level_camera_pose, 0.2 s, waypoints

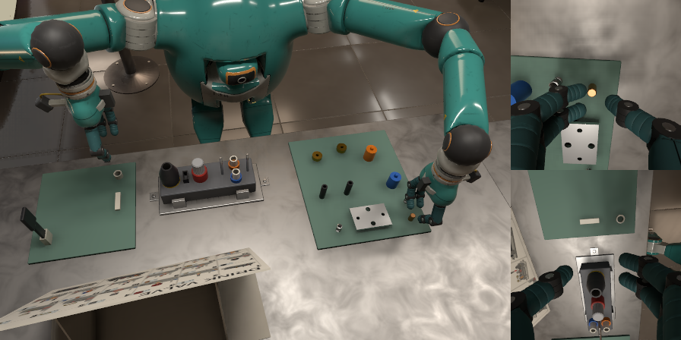R -292 615 493, 1 100 0, -14 0 99, 48, tips 0 -33 146, 12 32 146, -12 32 147. L 369 769 427, 0 100 1, 16 1 -99, 19, tips 0 18 145, 12 -18 147, -12 -17 146. Base. Camera 821, 1 82 57, 100 -1 0
R427654373501600500486500599048t500500500i500500500m500500500 L592692357500600501516501401019t500500500i500500500m500500500 B500500500

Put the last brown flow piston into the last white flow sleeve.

Ri500499500 L592693357500600501516501401019
